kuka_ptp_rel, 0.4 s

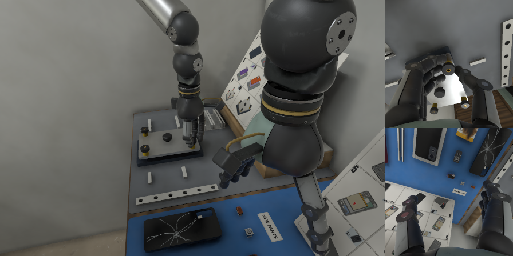R joints 119 46 -124 132 -68 6 81, 398 -221 193, 0 0 -100, 0 100 0, 126, tips 0 -75 145, 23 74 147, 0 74 147, -23 74 147. L joints 106 19 -137 102 -47 7 -149, 499 138 68, -1 0 -100, -75 -66 0, 22, tips 0 20 145, 23 -13 145, 0 -20 148, -23 -13 145. Torso joints 765. Base. Camera 188 -349 464, 46 71 -53, 82 -57 -5

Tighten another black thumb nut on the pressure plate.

R: PTP_REL {A1 0.06, A2 0.14, A3 -0.01, A4 0.01, A5 -0.03, A6 0.05, A7 -0.11}
L: PTP_REL {A1 -7.50, A2 5.98, A3 12.38, A4 -0.87, A5 -11.41, A6 -5.34, A7 37.47}
L: GRIP(26.1)
L: SET_thumb({thumb_x 0.0, thumb_y 4.3, thumb_z -0.6})
L: SET_index({index_x 0.0, index_y -4.8, index_z 0.0})
L: SET_middle({middle_x 0.0, middle_y -3.9, middle_z -1.0})
L: SET_ring({ring_x 0.0, ring_y -4.5, ring_z 0.1})
